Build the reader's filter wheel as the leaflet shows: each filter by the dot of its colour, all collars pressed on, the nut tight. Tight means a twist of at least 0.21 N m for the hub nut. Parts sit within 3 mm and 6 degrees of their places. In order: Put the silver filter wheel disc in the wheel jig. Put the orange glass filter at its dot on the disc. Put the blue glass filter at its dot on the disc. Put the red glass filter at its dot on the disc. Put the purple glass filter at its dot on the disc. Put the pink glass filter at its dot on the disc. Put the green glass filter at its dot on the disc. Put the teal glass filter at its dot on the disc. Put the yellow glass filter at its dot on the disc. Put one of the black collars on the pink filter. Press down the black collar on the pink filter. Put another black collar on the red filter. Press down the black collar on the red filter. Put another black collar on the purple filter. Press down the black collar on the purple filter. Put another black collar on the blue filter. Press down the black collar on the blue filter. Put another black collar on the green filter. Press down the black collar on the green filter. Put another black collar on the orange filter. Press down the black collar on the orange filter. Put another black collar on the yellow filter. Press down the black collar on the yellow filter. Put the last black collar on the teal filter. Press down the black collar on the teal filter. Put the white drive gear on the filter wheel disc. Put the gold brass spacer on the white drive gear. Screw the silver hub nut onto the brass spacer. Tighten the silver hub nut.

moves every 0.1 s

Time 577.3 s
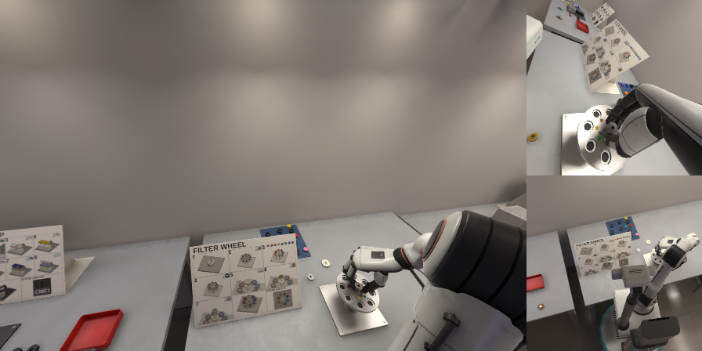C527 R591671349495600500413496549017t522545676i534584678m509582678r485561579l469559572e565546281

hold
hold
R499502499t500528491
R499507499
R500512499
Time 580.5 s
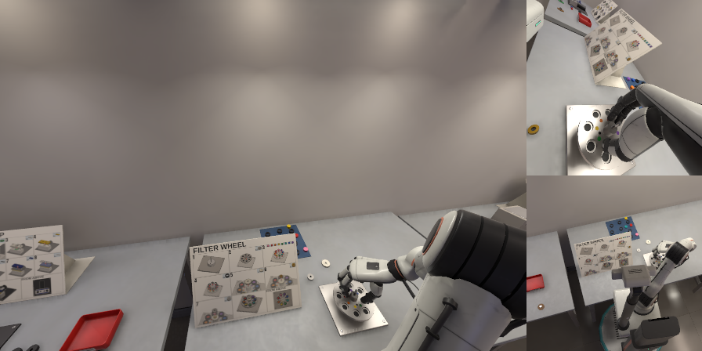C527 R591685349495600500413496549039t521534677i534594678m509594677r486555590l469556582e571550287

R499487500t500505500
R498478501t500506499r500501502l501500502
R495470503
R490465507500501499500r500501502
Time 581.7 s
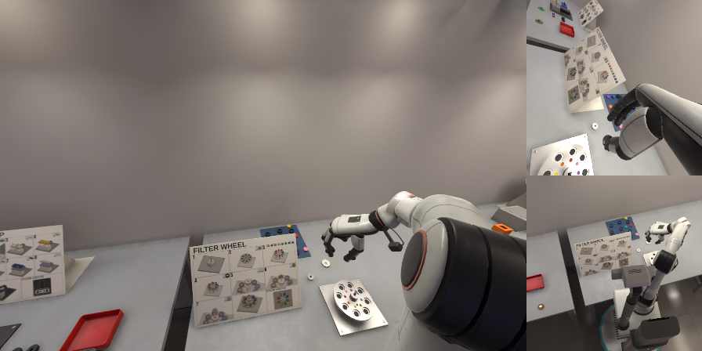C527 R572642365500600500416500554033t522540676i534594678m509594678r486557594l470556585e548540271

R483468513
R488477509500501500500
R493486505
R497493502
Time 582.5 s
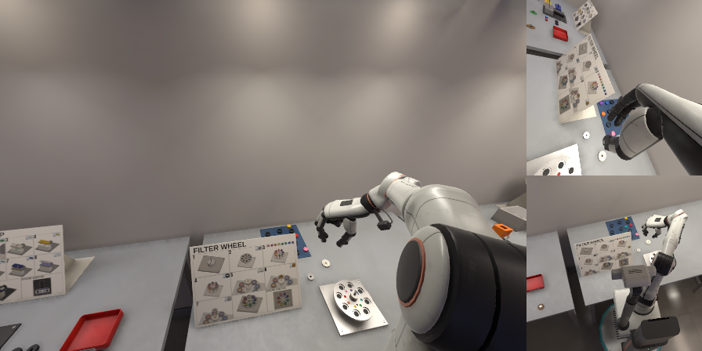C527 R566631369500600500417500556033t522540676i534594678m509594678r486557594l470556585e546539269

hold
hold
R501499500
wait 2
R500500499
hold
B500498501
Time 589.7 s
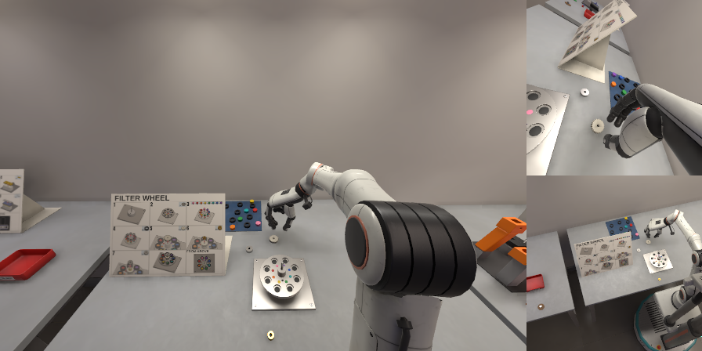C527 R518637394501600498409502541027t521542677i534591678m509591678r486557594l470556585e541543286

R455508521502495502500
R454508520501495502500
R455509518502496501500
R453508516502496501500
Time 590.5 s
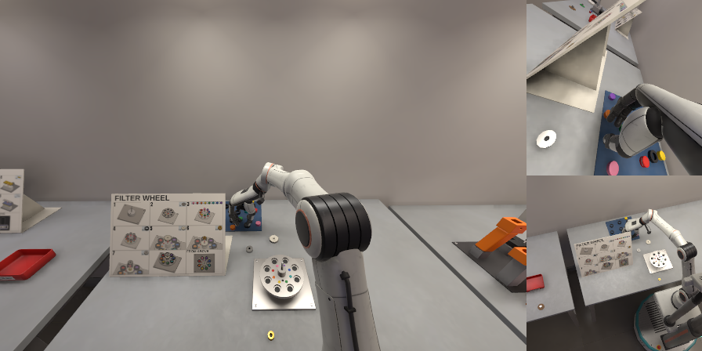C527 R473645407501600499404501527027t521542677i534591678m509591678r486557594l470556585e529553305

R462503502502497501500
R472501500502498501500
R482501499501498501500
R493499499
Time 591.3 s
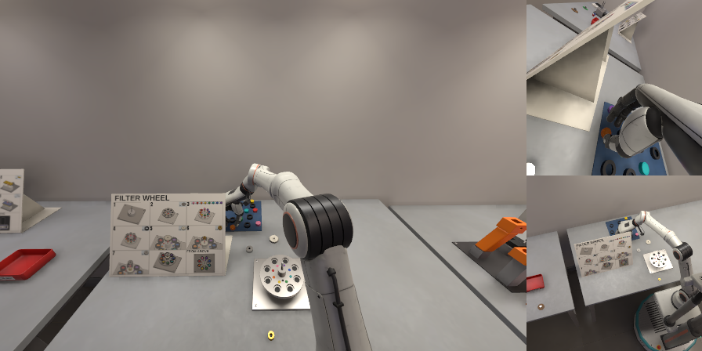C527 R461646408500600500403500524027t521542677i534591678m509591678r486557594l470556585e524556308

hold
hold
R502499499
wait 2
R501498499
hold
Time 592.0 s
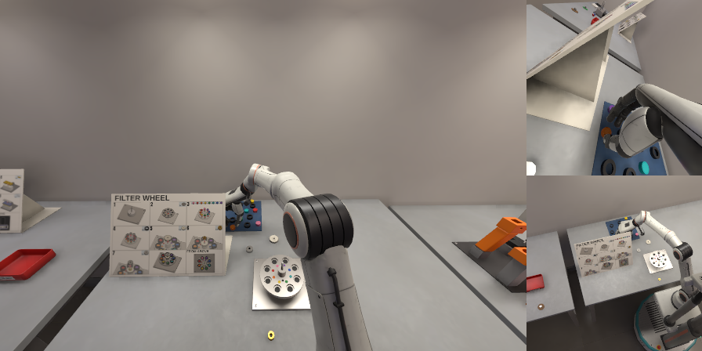C527 R462646408500600500403500524027t521542677i534591678m509591678r486557594l470556585e524556308

hold
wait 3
R502502499
R503504499
R503507499
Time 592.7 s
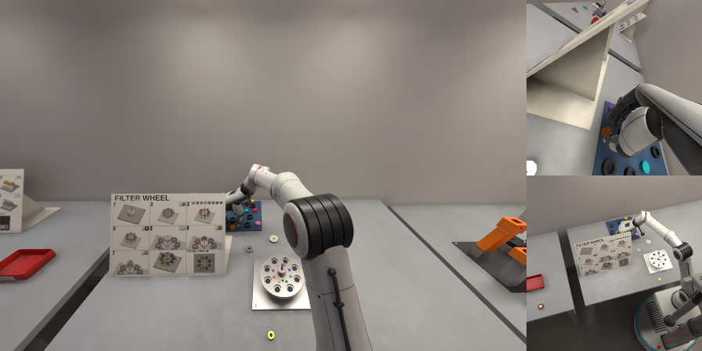C527 R462647408500600500403500524027t521542677i534591678m509591678r486557594l470556585e524556308

R502508499
R501508499
R500506499
R500505499
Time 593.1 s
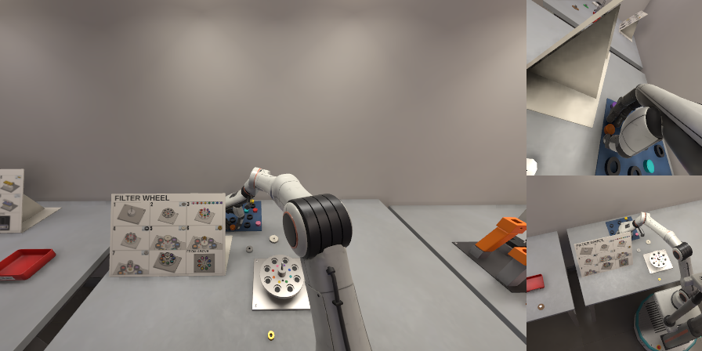C527 R462650408500600500403500524027t521542677i534590678m509591678r486557594l470556585e524557309

R501505499
hold
hold
R502502498i500501500
R503499497t500503500i500497500m500497500
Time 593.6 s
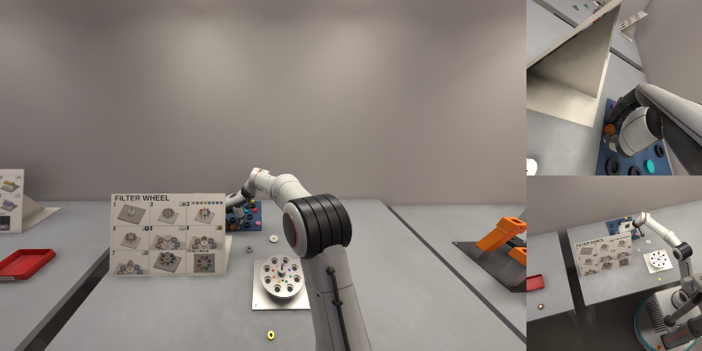C527 R462650408500600500403500524027t521543677i534591678m509591678r486557594l470556585e524557309

R502498497t500505500i500495500m500495500
hold
Rt500505500i500494500m500495500
Rt500499500i500497500m500495500
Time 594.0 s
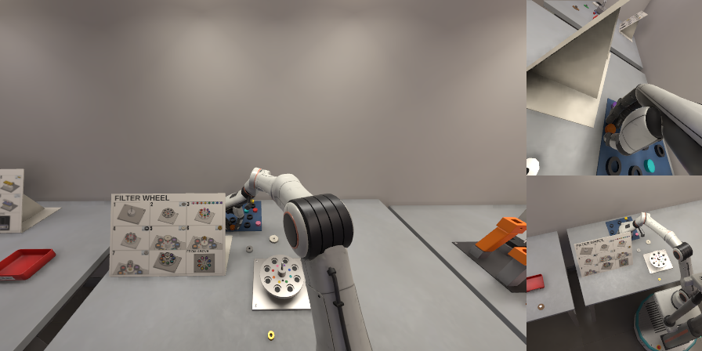C527 R463650407500600500403500524018t521546677i534585679m509586678r486557594l470556585e524556309

Rt500503499i500498499m500499499
Rt501508497i499497498m500498498r500500497l501500498
Rt501514496i499496498m500497498r500500496l501500496
Rt501513496i499495498m500495498r500500496
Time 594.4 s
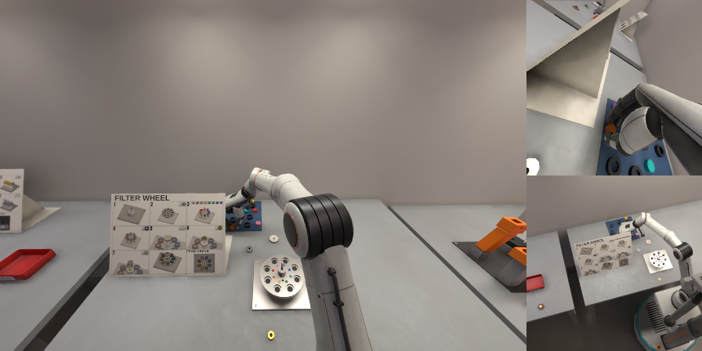C527 R463650407500600500403500524016t522548676i534585678m509585678r486557591l470556582e524556309

R501497499i499494498r500500496l501501496
R501494499t501511497r500500496l501501496
R501492499r500501496
R501491499r500501496l500501497
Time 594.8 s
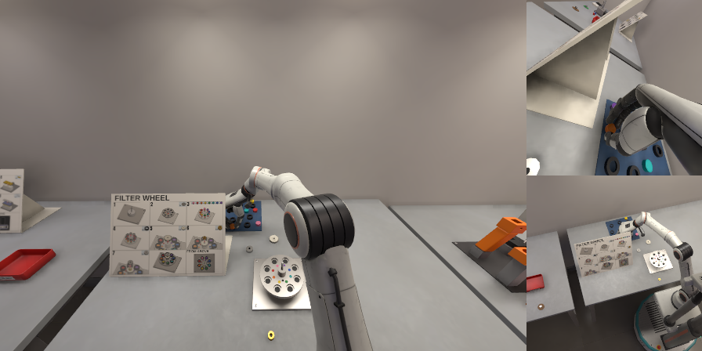C527 R463648407500600500403500524016t522548676i534585678m509585678r486557586l470557577e524556308

R501490499r500501496l500501497
R501490499
Rr499501497l500501497
hold
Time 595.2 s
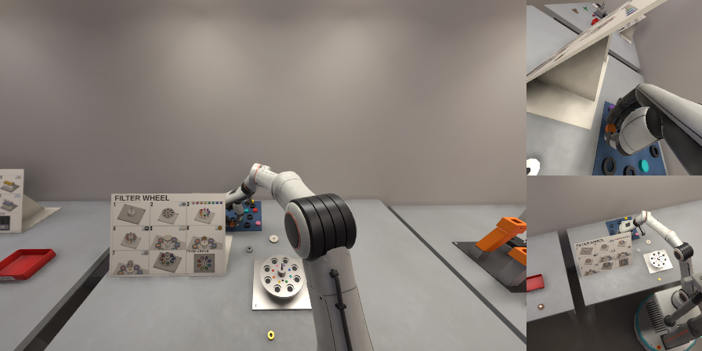C527 R463645407500600500403500524016t522548676i534585678m509585678r486558582l469559574e525555307

Rr499502498l500501498
hold
R501497499
R503490499500501501500r500502499
R508483498500503501500
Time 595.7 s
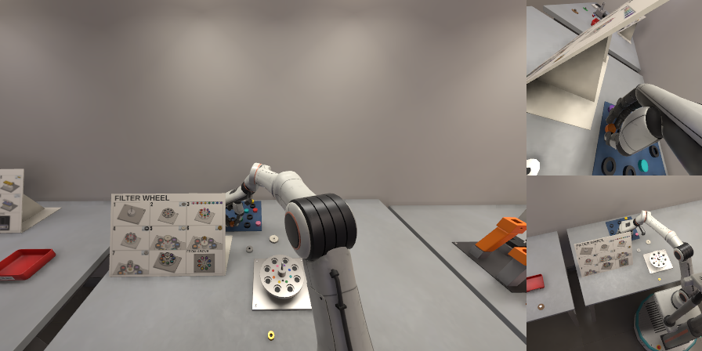C527 R463644407500600500403500525016t522548676i534585678m509585678r486560580l469559573e525555307

R522477496500507500500
R535474492500512500500
R543479486500515500500
R546487479500517500500
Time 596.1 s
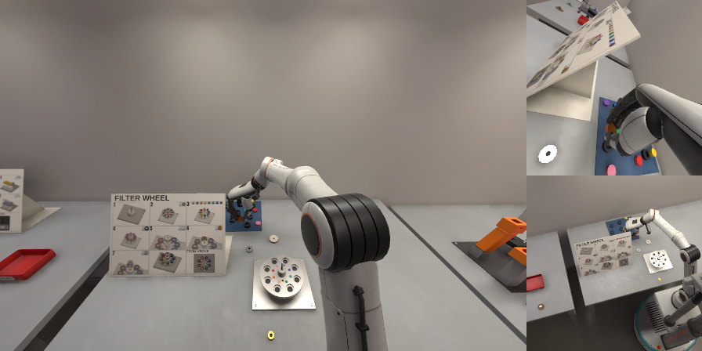C527 R476634404499600500408499540016t522548676i534585678m509585678r486561580l469559573e531548296

R542494471500517499500
R536498464499515499500
R528500459499512499500
R521500455500509498500
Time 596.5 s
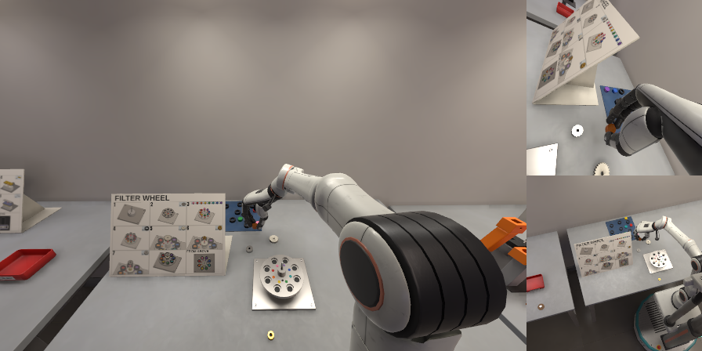C527 R492633390498600501420498560016t522548676i534585678m509585678r486561580l469559573e536540275

R515499451499506498500
R511499449
R508500447499499499500
R506500447499496499500
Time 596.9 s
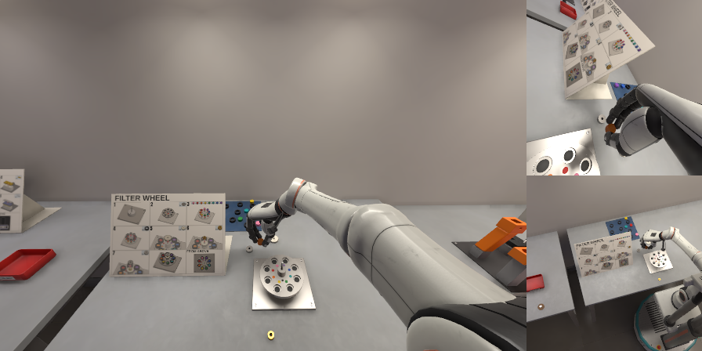C527 R498633368499600502424498564016t522548676i534585678m509585678r486561580l469559573e539538251

R506501447498493499500
R508503449498490500500
R510505455498488500500
R511507462498487499500
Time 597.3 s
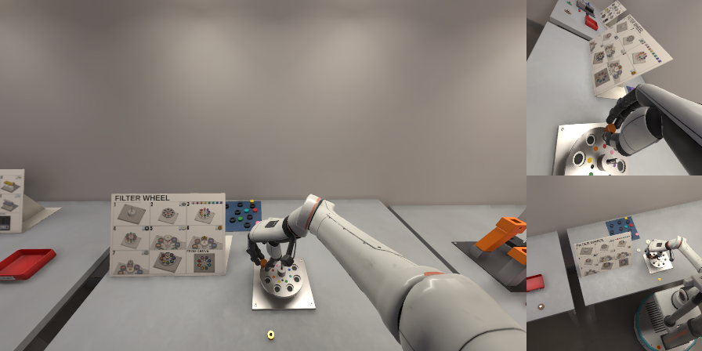C527 R501634346499600502416498554016t522548676i534585678m509585678r486561580l469559573e540542232

R510507473498489499500
R507505484497493500500
R504502493497496500500
hold
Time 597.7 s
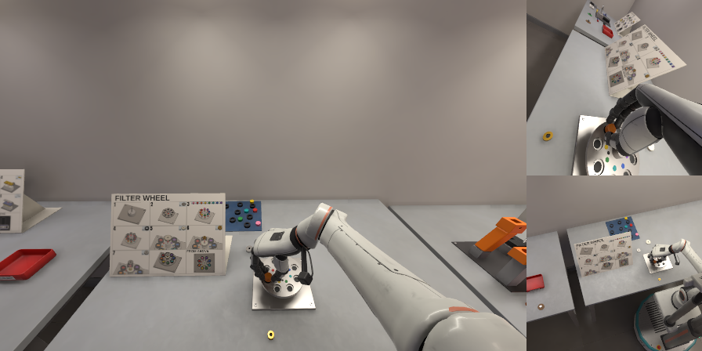C527 R504636338499600501411499545016t522548676i534585678m509585678r486561580l469559573e539543228

hold
R500500500
hold
hold
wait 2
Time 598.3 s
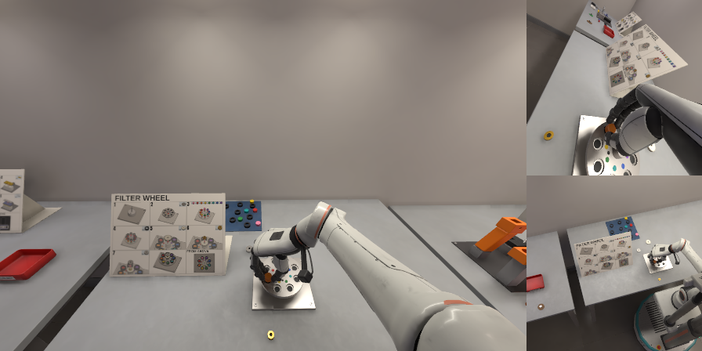C527 R504636338500600500410500544016t522548676i534585678m509585678r486561580l469559573e539543229

hold
R500501501
hold
R501500500
hold
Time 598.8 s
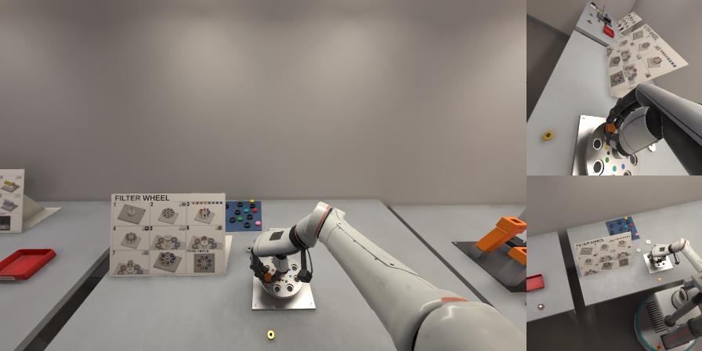C527 R504637338500600500410500544016t522548676i534585678m509585678r486561580l469559573e539542229

hold
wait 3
R500501500t501510497m500494497r500501499
R499503500
R499504500
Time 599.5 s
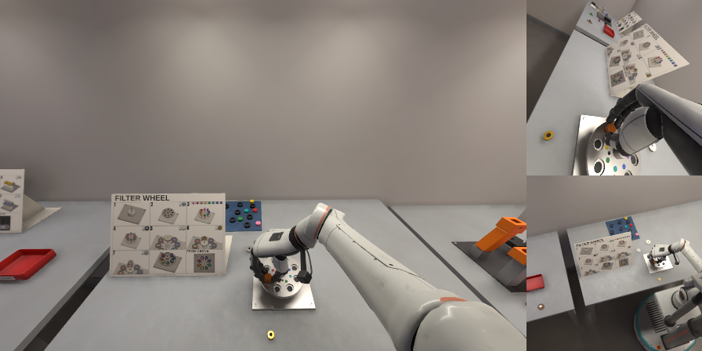C527 R504638338500600500410500544016t522548676i534585678m509585677r486561579l469559572e539542230

R500504500t500508498i499496499m499496498
Rt500503500i500499500m500499500
Rt500499500i500501500m500501500
R501500500t500499500i500501500m500502500
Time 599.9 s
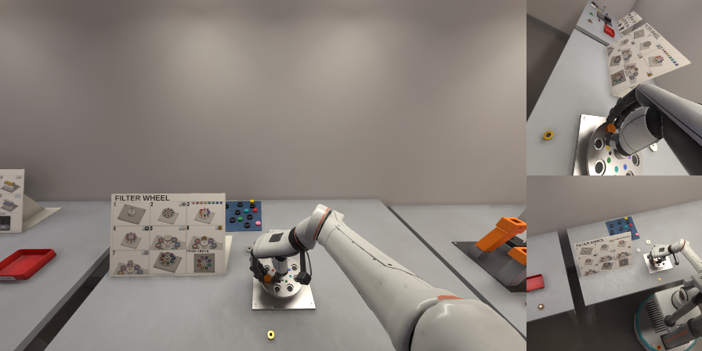C527 R504638338500600500410500544018t522546676i534586678m509586678r486561579l469559572e539542230

Rt500498500i500502500m500502500
hold
Rt500499500
R500499500
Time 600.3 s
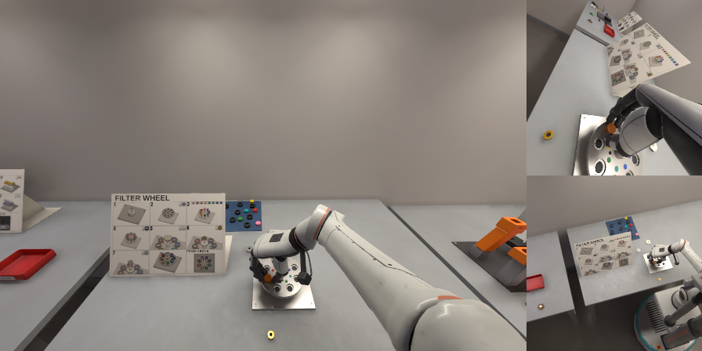C527 R504638338500600500410500544021t522545676i534587678m509588678r486561579l469559572e539542230

hold
Rt500501500
Rm500501500r500499502l500499501
hold
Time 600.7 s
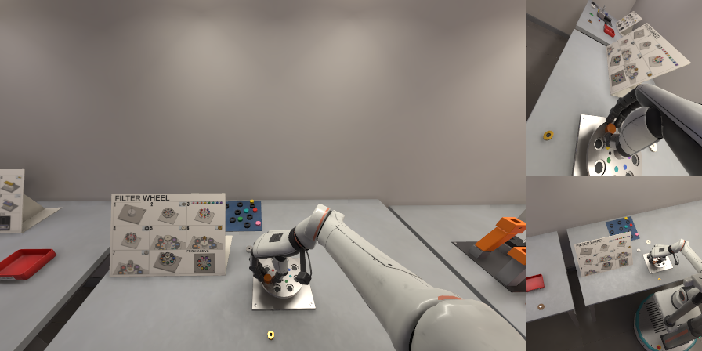C527 R504638338500600500410500544021t522546676i534588678m509588678r486561580l469559573e539542230

Rr500499501
Rt500499500i500501500r500499503l501499504
Rt500498500r500500505l501499505
Rr500499505l501499504
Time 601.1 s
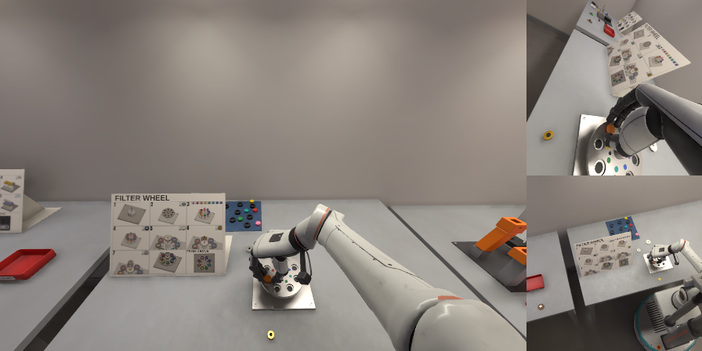C527 R504638338500600500410500544022t521545676i534589678m509588678r486560585l469557577e539542230

Rm500501500l501497505
Rr500497506l501498504
Rl501498504
Rr500498505
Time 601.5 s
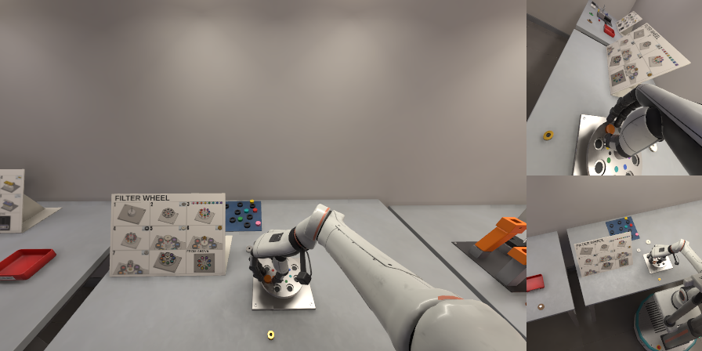C527 R504638338500600500410500544023t521544676i534589678m509589678r486557591l470555582e539542230

Rr500500503l500500502
hold
R501496501t500498500i500502500m500501500l500501502
R500488503
R499480509500502500500
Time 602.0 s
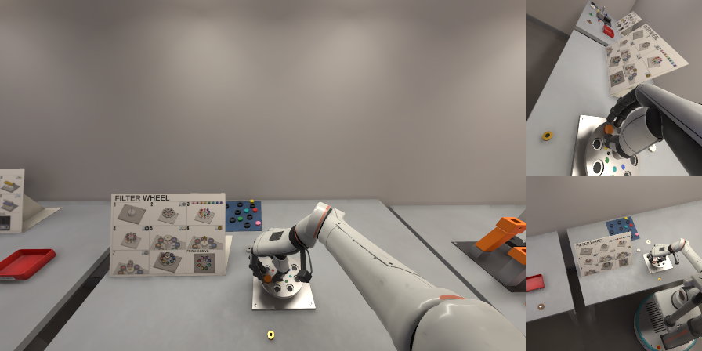C527 R504636339500600500410500544026t521543676i534590678m509590678r486557593l469555585e539542230

R498476519500504500500
R496477531500505500500
R495483542500506500500
R493491549500506500500
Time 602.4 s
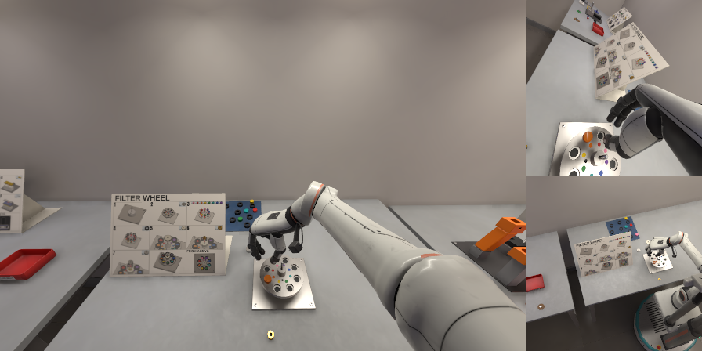C527 R502627351500600499414500550027t521542676i534591678m509590678r486557593l469555585e540540239

R491498552501504500500
R490504552501502500500
R489507551
R487509550502499501500
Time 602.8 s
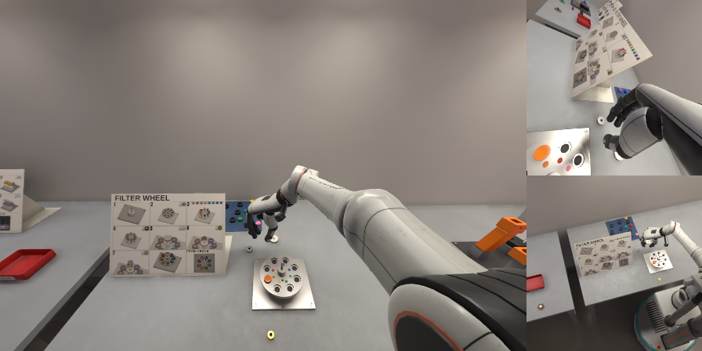C527 R498627371501600498416502554027t521542676i534591678m509590678r486557593l469555585e538538262

R484510548503497501500
R482511545502495501500
R478513544502493501500
R475514542502490501500
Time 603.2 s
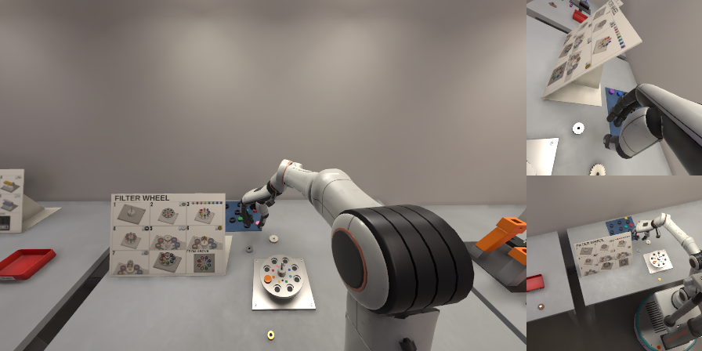C527 R490632392501600498412501548027t521542676i534591678m509590678r486557593l469555585e535543285

R471513538502488501500
R466513535502486501500
R461513532502485501500
R458512528502484501500
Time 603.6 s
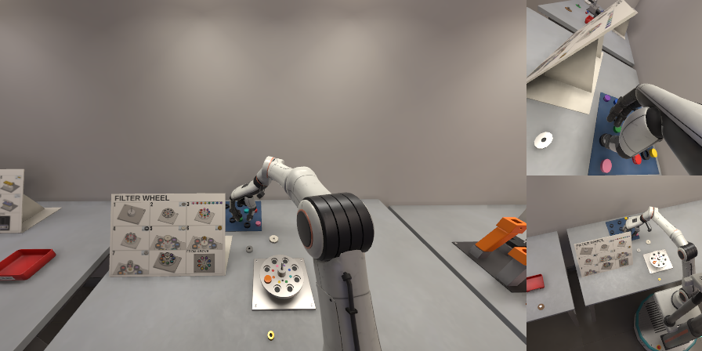C527 R474639410501600499404501527027t521542676i534591678m509590678r486557593l469555585e528555308

R458510522501483501500
R458508517501483502500
R461507512501485502500
R465505509501486501500
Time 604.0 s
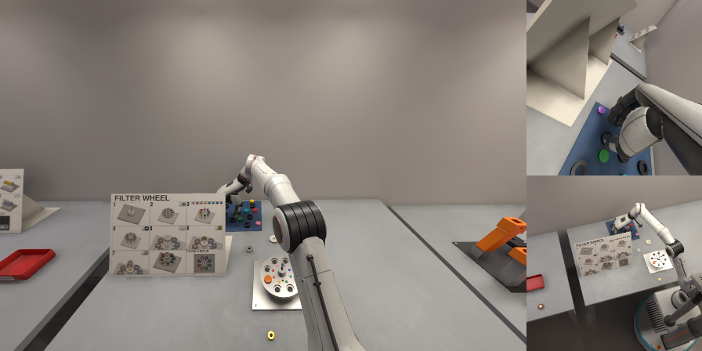C528 R456643418501600499400501503027t521542676i534591678m509590678r486557594l469555585e519572324

R470504506501488501500
R476503504501491501500
R485501502500494501500
R495499500500498501500
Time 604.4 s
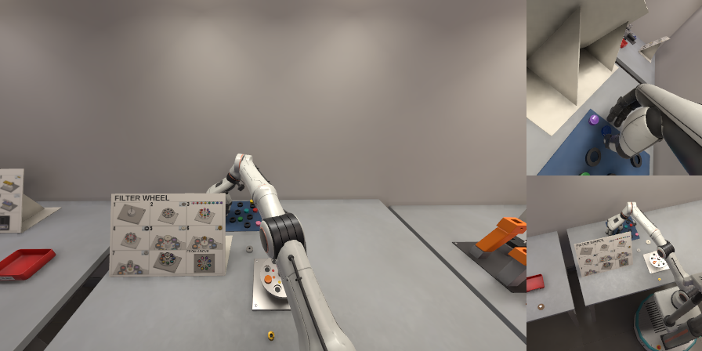C527 R445645420501600500401501488027t521542676i534591678m509590678r486557594l469555585e512589333

hold
R501498499
hold
hold
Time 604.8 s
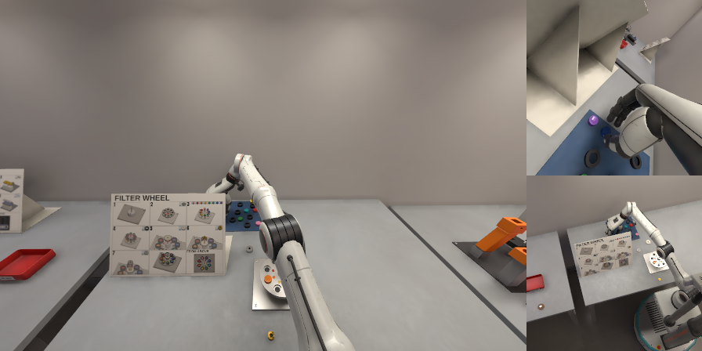C527 R444645420500600500401500488027t521542676i534591678m509590678r486557594l469555585e512589333

hold
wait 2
R501498498
hold
hold
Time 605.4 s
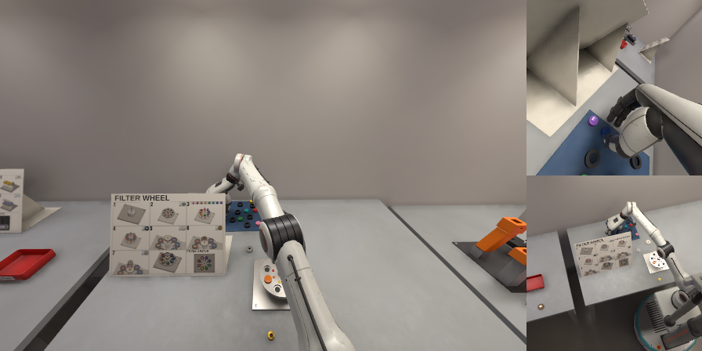C527 R444645420500600500401500488027t521542676i534591678m509590678r486557594l469555585e512589332

hold
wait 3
R503501498
R504504497
R503506498
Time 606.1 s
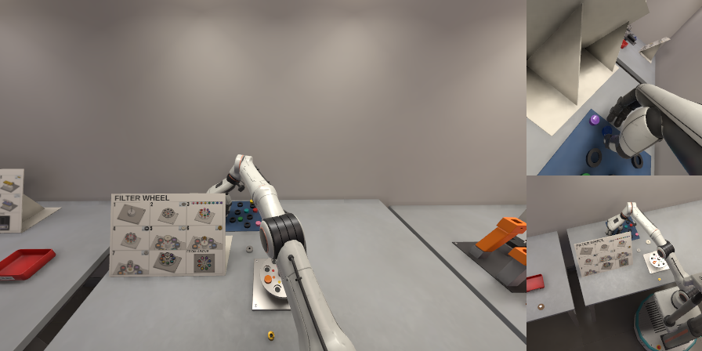C527 R445646420500600500401500488027t521542676i534591678m509590678r486557594l469555585e513587332

R501507499
R500507499
R501506499
R501503499
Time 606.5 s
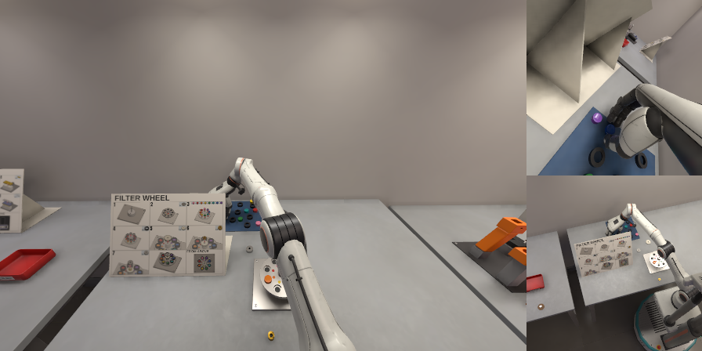C527 R445649420500600500401500488027t521542676i534591678m509590678r486557594l469555585e513587332

R501501499
hold
hold
Rt500502500i500497500m500498500
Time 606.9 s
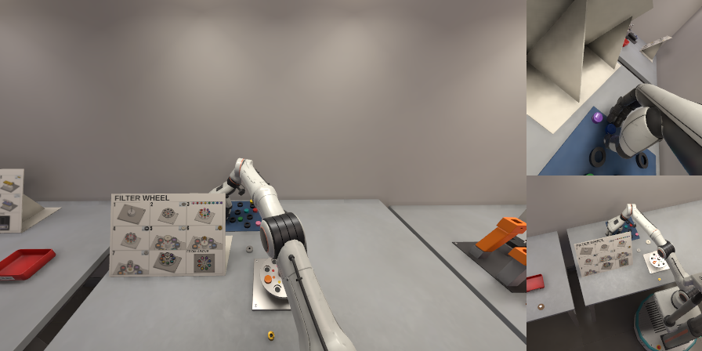C527 R445650420500600500401500488027t521542676i534591678m509590678r486557594l469555585e513587332

Rt500505500i500495500m500496500
Rt500504500m500496500
Rt500504500i500495500m500495500
Rt500499500i500495500m500500501
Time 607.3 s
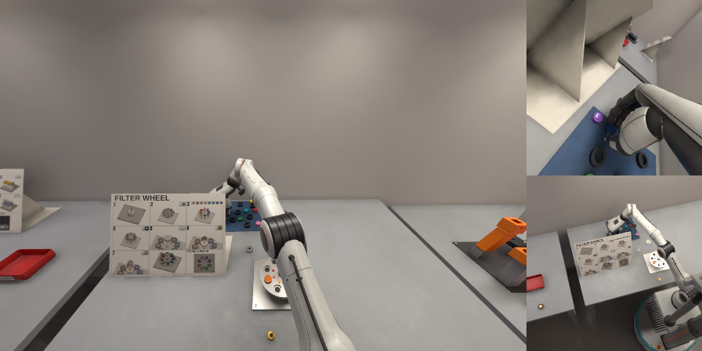C527 R445650420500600500401500488019t521546676i534586678m509587678r486557594l469555585e513587332

Ri500495500m500501500
Rt500503499i499499499m500498499
Rt501509498i499498499m500496498r500500498l501500498
Ri499499499r500500496l501501496
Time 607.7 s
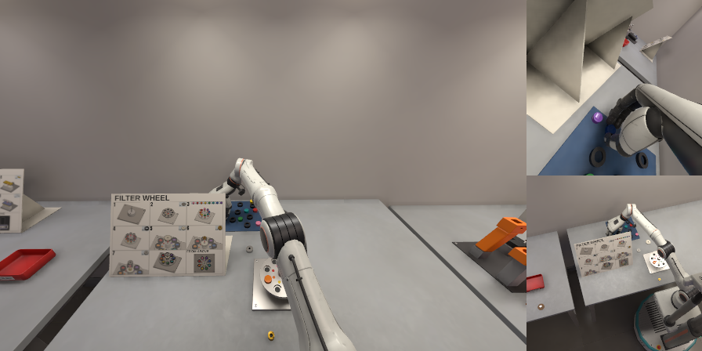C527 R445650420500600500401500488017t521546676i534584678m509586678r486557593l470555584e513587332

R501497499t501507498r500500496
R501495499i499497499r500500496l501501496
R501492499t500508498i499496499m500496499r500500496l501501496
R501490499r500500496
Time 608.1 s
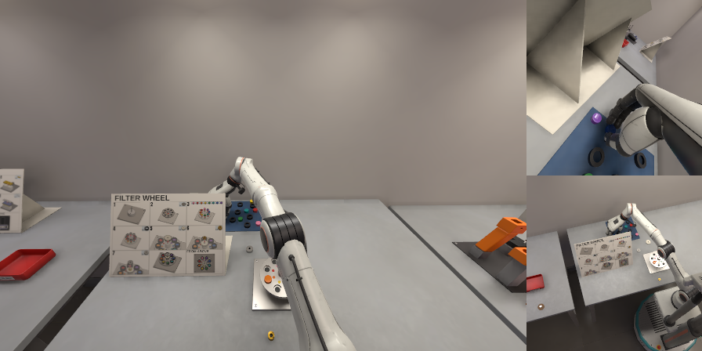C527 R445648420500600500401500488017t522547676i533584678m509586678r486557587l470557578e513587332

R501490499r499501496l500501497
R501492498r499501496l500501497
R501494498
Rr500501496l500501497
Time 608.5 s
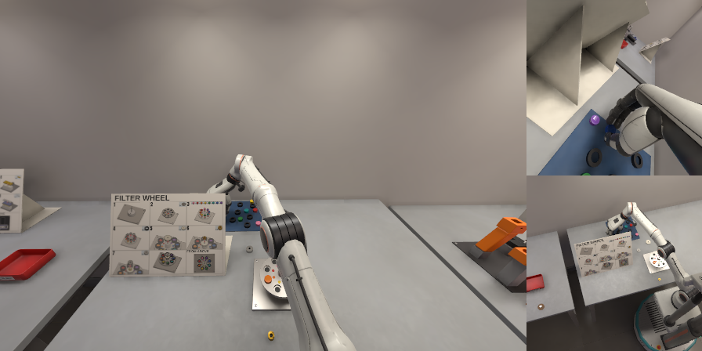C527 R445645420500600500401500488017t522547676i533584678m509586678r486558583l470558575e513587332

hold
hold
R508498497500501500500r500502499l500501499
R517497494500503500500
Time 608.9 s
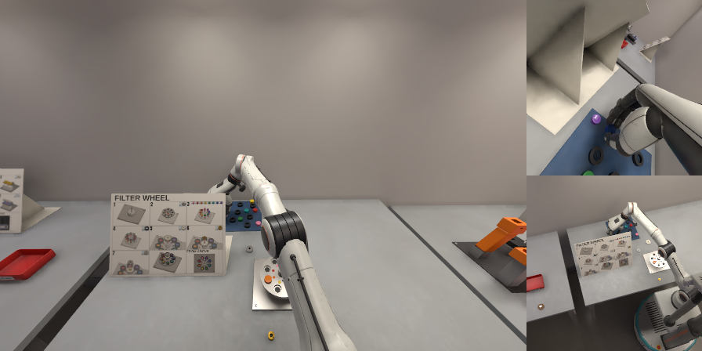C528 R447645419500600500401500489017t521547676i533584678m509586678r486559580l469559573e514585331

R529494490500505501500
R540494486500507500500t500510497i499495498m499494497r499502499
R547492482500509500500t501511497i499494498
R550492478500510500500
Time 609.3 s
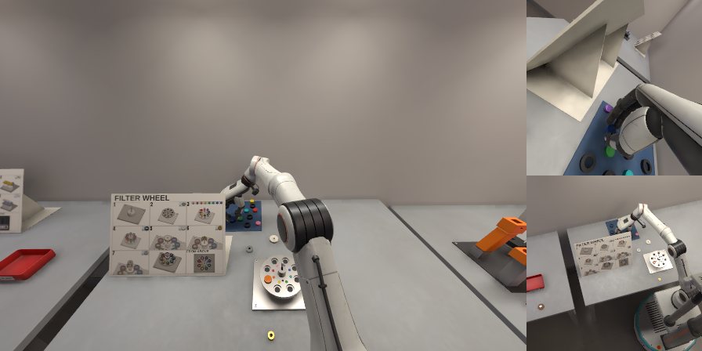C527 R465643413499600500400499501016t521547676i533584678m509585677r486561579l469560573e522567320

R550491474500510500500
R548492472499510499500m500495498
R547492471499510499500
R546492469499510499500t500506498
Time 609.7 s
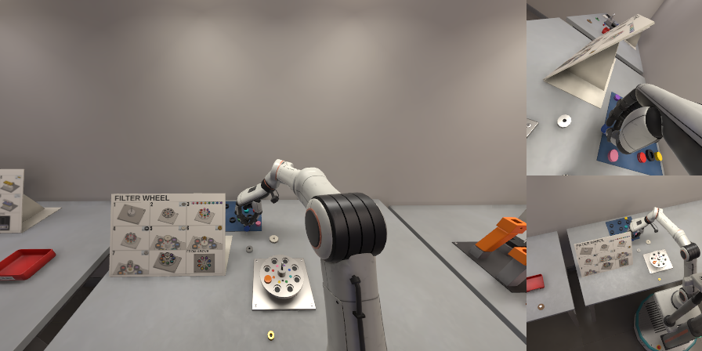C527 R486640402499600501402499517001t523557673i533579676m508580675r485561579l469560573e532551303

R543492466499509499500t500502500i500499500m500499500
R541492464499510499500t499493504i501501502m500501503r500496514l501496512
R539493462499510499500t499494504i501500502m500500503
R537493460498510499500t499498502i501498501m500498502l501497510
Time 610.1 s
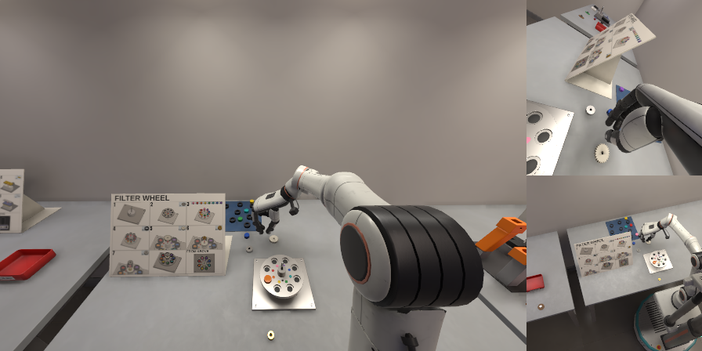C527 R504637386499600501406498533007t521552677i534579678m509581678r486557592l469556583e538542283

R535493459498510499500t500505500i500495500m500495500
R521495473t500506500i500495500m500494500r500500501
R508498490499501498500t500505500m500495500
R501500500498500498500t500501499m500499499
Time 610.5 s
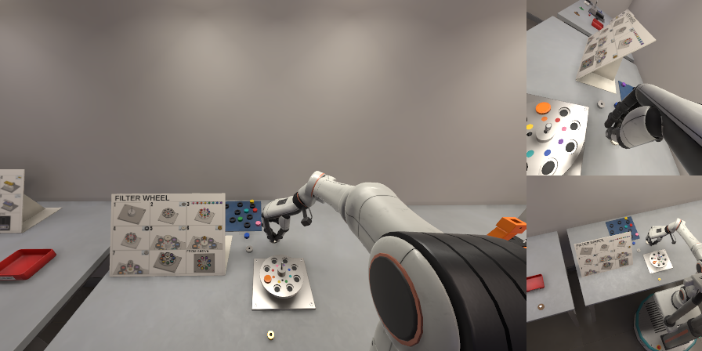C527 R511635377499600501408499540000t521558677i534574678m508574678r486557594l470555585e539539269

Rt500506498i499496499m500497498r500500498l501500498
Rt501511496i499494497m500495497r500500496l501501496
R501499499500500500500t501512497i499495498m500494498r500500497l501500497
Rt501500500i501508502m500495497r500500498l501500498
